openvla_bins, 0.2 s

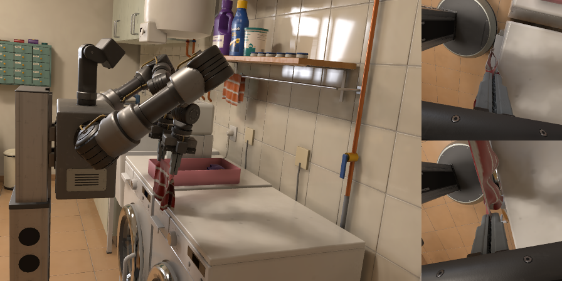R -127 103 1408, -22 95 22, 92 12 37, 2. L -190 67 1571, -16 98 9, 92 12 37, 2. Base. Camera 1375, 8 -98 -18

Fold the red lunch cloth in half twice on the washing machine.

127 138 130 127 126 131 0 126 138 130 128 128 132 0 128 128 128
